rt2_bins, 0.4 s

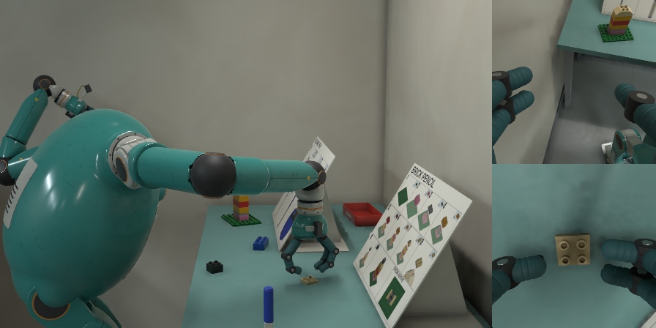R 428 -434 23, -1 0 -100, 100 9 -1, 42, tips 0 -30 129, 12 29 131, -12 29 131. L 88 410 304, 80 -15 -58, -18 -98 0, 72, tips 0 45 145, 12 -44 147, -12 -44 147. Base. Camera -225 -1792 548, 34 93 -17, 94 -34 -1

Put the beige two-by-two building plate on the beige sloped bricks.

0 128 128 112 128 128 128 169 128 128 128 128 128 128 128 128 128 128 128 128 128 128 128 109 128 128 128 128 128 128 128 128 128 128 128 128
